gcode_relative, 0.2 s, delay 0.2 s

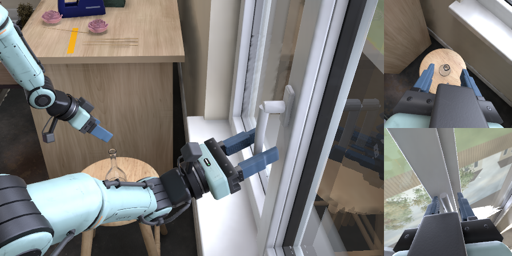R 562 261 932, 92 29 27, -32 95 5, 46. L 208 634 692, 52 33 -79, 55 -84 0, 66. Camera 379 -266 1377, 8 79 -60, 100 -8 3

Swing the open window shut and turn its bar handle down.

T1 G91 G1 X-37.9 Y-7.0 Z-6.4 A0.0 B0.0 C0.0 S60.2
T2 G91 G1 X0.0 Y-0.1 Z0.0
